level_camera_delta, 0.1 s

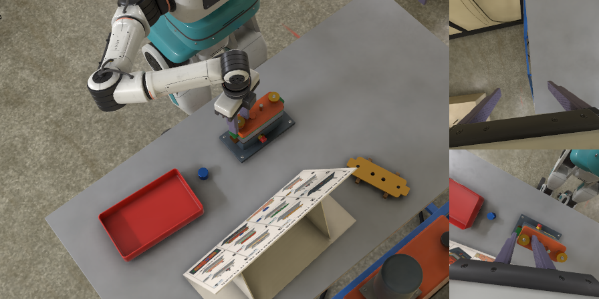R -48 1520 814, 0 100 0, 55 0 84, 41. L 511 1504 1215, 0 100 0, -76 0 -65, 128. Base. Camera 2562, -5 90 43, 100 6 0

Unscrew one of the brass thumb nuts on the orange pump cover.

R500500500500551500500 L500500500 B500500500
